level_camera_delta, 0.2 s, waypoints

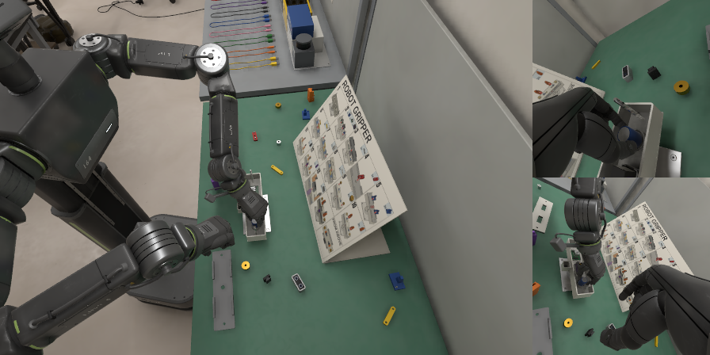R -147 620 253, 0 100 0, 67 0 74, 29, tips 12 11 105, 12 68 105, 5 37 62, -8 34 56, -18 33 50. L -89 827 401, 0 100 0, -76 0 64, 9, tips 13 -25 105, 13 -54 106, 5 -38 54, -8 -35 48, -18 -34 44. Base. Camera 912, -5 83 56, 100 7 0

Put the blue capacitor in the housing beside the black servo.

R500500500500499500501t500500500i500500500m500500499r500501500l500500500 L500509499500500500491t501491497i502509497m500500500r500501501l500500500 B499499500
